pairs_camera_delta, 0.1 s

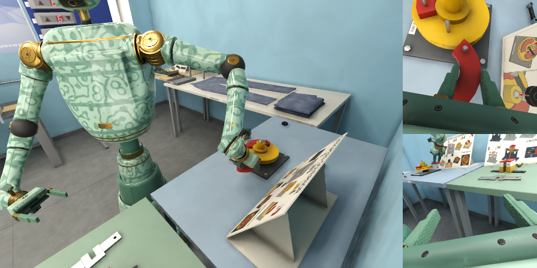R -570 273 703, 98 10 -17, -19 44 -88, 110. L 211 124 765, 54 42 73, 64 35 -68, 37. Base. Camera 590, -7 -86 -50

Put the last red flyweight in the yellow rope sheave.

R: position x=+0 y=+0 z=+0 | L: position x=+19 y=-22 z=+8 rotation rx=+0.9 ry=+11.2 rz=+6.5 grip=-36
